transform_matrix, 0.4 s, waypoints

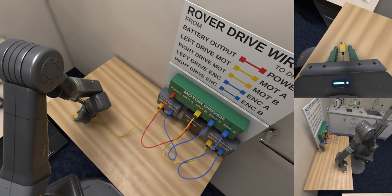R 429 -222 17, 38 52 -77, 80 -60 0, 34. Camera -67 -296 843, 45 -30 -84, -47 -88 6
matrix: 0.457 0.803 0.382 0.429 0.615 -0.595 0.518 -0.222 0.643 -0.002 -0.766 0.017; gripper: 0.034

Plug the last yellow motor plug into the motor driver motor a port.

matrix: 0.459 0.799 0.388 0.429 0.615 -0.602 0.510 -0.222 0.641 0.004 -0.767 0.018; gripper: 0.000
